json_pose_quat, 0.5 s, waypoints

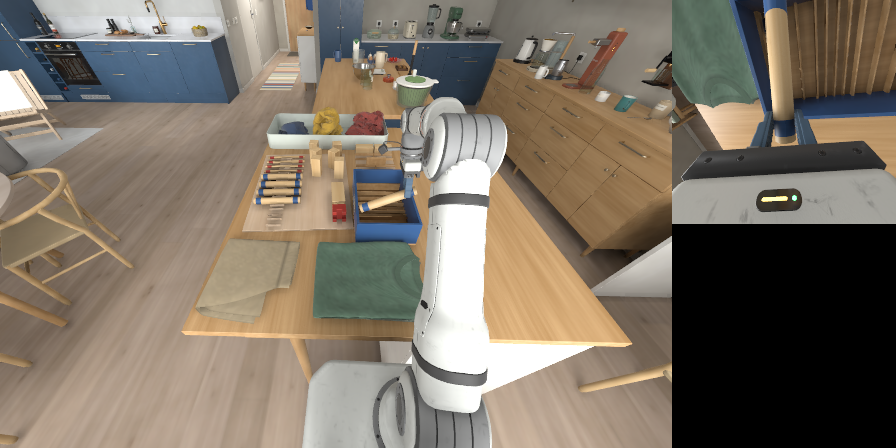R 660 -53 1037, -19 -7 -98, 98 -5 -19, 29. Base. Head 3 46. Camera 4 154 1542, 70 3 -72, 5 -100 0
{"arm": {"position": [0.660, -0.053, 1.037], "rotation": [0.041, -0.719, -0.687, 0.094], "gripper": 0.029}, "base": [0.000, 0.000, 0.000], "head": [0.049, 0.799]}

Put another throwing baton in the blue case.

{"arm": {"position": [0.659, -0.053, 0.957], "rotation": [0.042, -0.718, -0.689, 0.092], "gripper": 0.000}, "head": [0.048, 0.799]}
